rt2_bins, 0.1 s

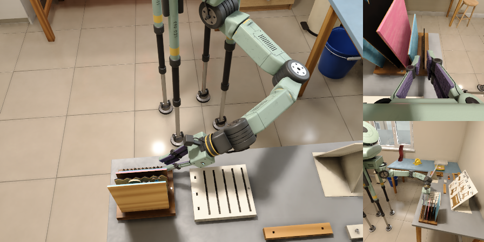R 682 -363 71, -23 -78 -58, -96 27 3, 15. Base. Camera 1124 -472 924, -55 19 -81, 35 94 -1

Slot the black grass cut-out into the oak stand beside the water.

0 126 135 137 127 127 139 223 128 128 128
